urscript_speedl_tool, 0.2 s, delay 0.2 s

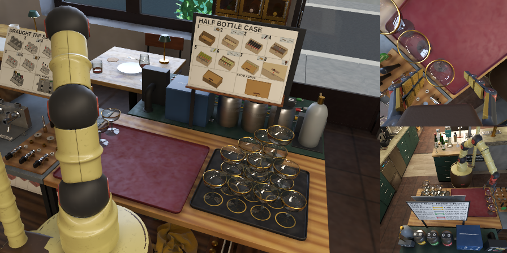R -383 796 1156, 2 100 -1, 53 -1 -84, 110. Camera 944, 4 54 84, 100 -7 0

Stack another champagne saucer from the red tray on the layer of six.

speedl(in_tool([-0.002, 0.000, -0.001, 0.00, 0.00, 0.00]), a=5)
rq_move(42)
